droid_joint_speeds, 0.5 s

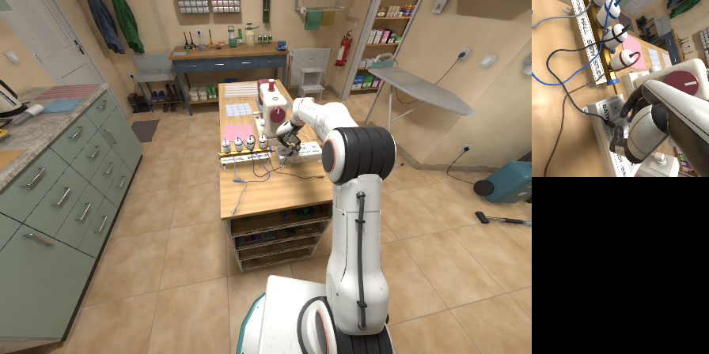R joints -11 35 76 -4 44 -63, 785 151 93, 15 -34 -93, 63 76 -18, 10, tips 24 45 154, 25 90 157, 9 62 105, -14 58 93, -30 54 82. Torso joints 480. Camera 21 169 686, 67 10 -74, 16 -99 0

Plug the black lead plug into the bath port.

[0.23, 0.23, -0.28, 0.60, 0.55, -0.81, 0.93, 0.000, 0.000, 0.000, 0.000, 0.000, 0.000, 0.000, 0.000, 0.000, 0.000, -0.003, 0.001, -0.001, 0.002, 0.003, 0.000]
